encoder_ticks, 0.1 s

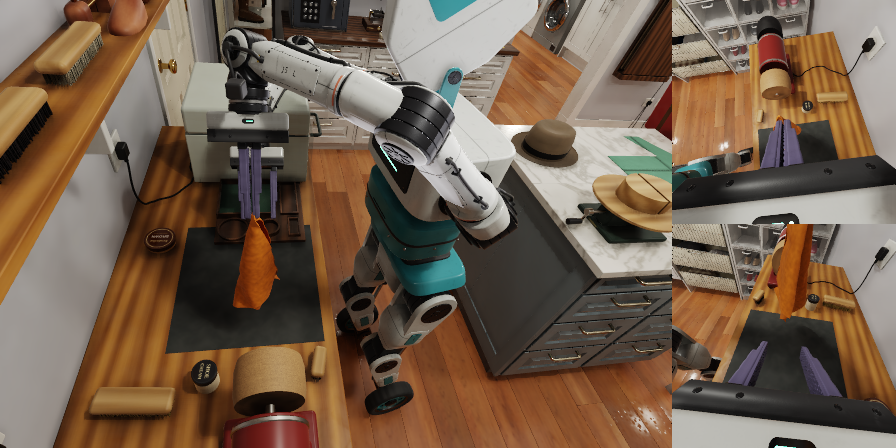R joints 99 55 -105 115 -61 37 -37, 443 -50 171, 12 74 -66, 99 -16 0, 60. L joints 137 3 -118 71 118 -110 131, 479 140 368, 9 52 -85, 99 -16 0, 2. Torso joints 399. Base. Camera 529 623 830, -29 -65 -71, -95 30 11
3179,2677,848,3356,1353,2472,1626,60,3603,2088,703,2853,3389,797,3537,2,399,0,0,2048

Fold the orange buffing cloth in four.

3179,2677,848,3356,1353,2472,1626,60,3602,2087,703,2853,3389,797,3537,4,399,0,0,2048
